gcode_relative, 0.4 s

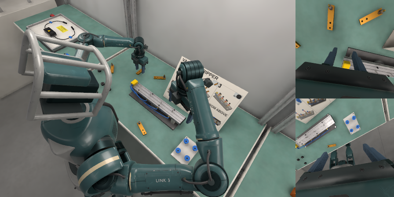R 393 -138 363, 0 0 -100, 0 -100 0, 110. L 469 372 127, 0 -1 -100, 32 -95 1, 47. Base. Camera 97 -398 923, 30 53 -80, 87 -49 0

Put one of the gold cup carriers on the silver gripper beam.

T2 G91 G1 X35.7 Y76.6 Z-28.5 A-0.2 B-0.3 C1.0 S47.9
